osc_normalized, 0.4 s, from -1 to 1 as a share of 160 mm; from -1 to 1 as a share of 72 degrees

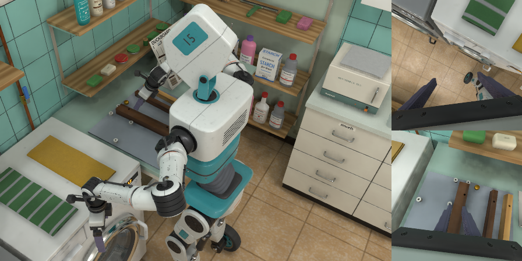R 519 -107 928, 44 8 -89, 18 -98 0, 31. L 150 517 947, 0 0 -100, 64 -77 -1, 128. Base. Camera -519 990 2254, 38 -60 -71, -82 -57 5

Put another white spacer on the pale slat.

[0.044, 0.496, -0.146, 0.015, -0.054, 0.102, 0.52, 0.000, 0.000, 0.000, 0.000, 0.000, 0.000, -1.00, 0.000, 0.000, 0.000]
